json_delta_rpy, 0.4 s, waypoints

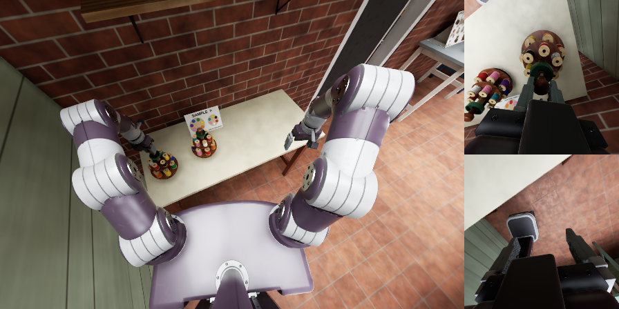R 385 -339 1132, 0 0 -100, 0 -100 0, 94. L 496 372 1025, 10 -3 -99, 27 96 -1, 30. Base. Camera 9 -6 1741, 51 -5 -86, -10 -100 0

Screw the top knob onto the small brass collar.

{"right": {"position": {"x": 0.5, "y": -0.1, "z": -0.2}, "rotation": {"roll": 0.0, "pitch": 0.1, "yaw": 0.0}}, "left": {"position": {"x": 0.0, "y": -1.2, "z": -9.3}, "rotation": {"roll": -0.1, "pitch": -0.3, "yaw": 0.0}, "grip": 0.21}, "base": {"forward": 0.0, "left": 0.1, "turn_left": 0.0}}
